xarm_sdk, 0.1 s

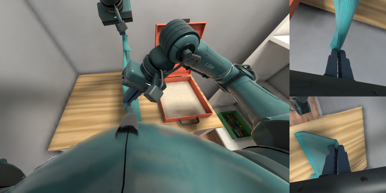R 291 22 276, 0 58 -81, 0 81 58, 5. L 614 27 360, 59 -7 -81, 0 100 -9, 4. Base. Camera 103 -10 533, 60 -8 -80, -13 -99 0
right.set_servo_cartesian([290.8, 21.7, 275.5, 144.4, -0.1, -180.0])
right.set_gripper_position(35)
left.set_servo_cartesian([613.9, 27.4, 360.5, -173.9, 35.7, -176.2])
left.set_gripper_position(32)
base.move(0.0, 0.0, 0.0)

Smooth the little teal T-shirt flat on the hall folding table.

right.set_servo_cartesian([290.6, 43.8, 254.5, 144.1, 0.0, -180.0])
right.set_gripper_position(47)
left.set_servo_cartesian([613.8, 47.9, 338.6, -179.0, 34.9, -179.2])
left.set_gripper_position(47)
